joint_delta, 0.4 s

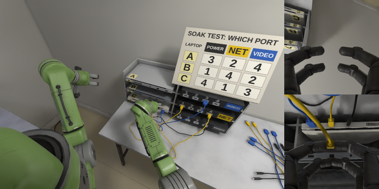R joints -48 26 30 53 -14 -84 -18, 643 199 926, 80 0 -60, 0 100 0, 9, tips 19 -14 130, 18 11 131, -18 4 131, -18 -5 131. L joints 48 -7 79 74 65 -125 -61, 493 524 1108, 70 25 -66, -34 94 0, 25, tips 19 20 130, 18 -21 130, -18 -20 130, -18 20 131. Torso joints 643. Base. Head 25 41. Camera 109 38 1498, 68 31 -66, 42 -91 0

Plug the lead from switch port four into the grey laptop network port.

R509522486486477532493491t500513492i500480486m500478483r500521484 L500500500500500500500501t500500501i500500500m500500501r500500500 B500500500
